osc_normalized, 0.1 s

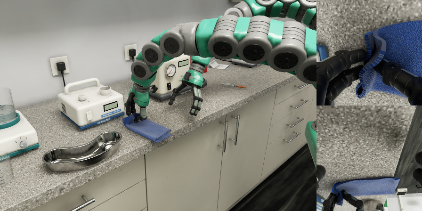R 649 -51 51, 25 43 -87, -86 51 0, 110, tips 0 -64 145, 12 63 146, -12 63 147. L 812 52 28, 31 -19 -93, -80 47 -36, 7, tips 0 13 144, 12 -11 146, -12 -10 146. Camera 426 856 473, 31 -86 -41, -94 -33 -2

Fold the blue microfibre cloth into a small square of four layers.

[0.000, 0.000, 0.000, 0.000, 0.000, 0.000, -0.75, 0.000, 0.000, 0.000, 0.000, 0.000, 0.000, 0.000, 0.000, 0.000, 0.025, -0.011, 0.005, 0.000, 0.000, 0.000, 0.31, 0.000, 0.000, 0.000, 0.000, -0.019, 0.005, 0.000, -0.015, 0.000]
